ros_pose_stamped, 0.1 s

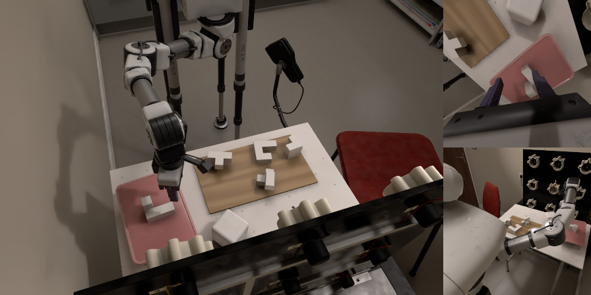R 782 -273 174, -1 0 -100, 93 -38 0, 61. Base. Camera 1216 -295 902, -57 19 -80, 30 95 1
pose: {position: {x: 0.7824, y: -0.2730, z: 0.1744}, orientation: {x: 0.830, y: 0.557, z: -0.004, w: 0.000}}
gripper: {position: 0.0614}
base: {forward: 0.0000, left: 0.0000, turn_left: 0.000}

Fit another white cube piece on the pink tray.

pose: {position: {x: 0.7798, y: -0.2419, z: 0.1724}, orientation: {x: 0.876, y: 0.483, z: 0.000, w: -0.003}}
gripper: {position: 0.0374}
base: {forward: 0.0000, left: 0.0001, turn_left: 0.000}
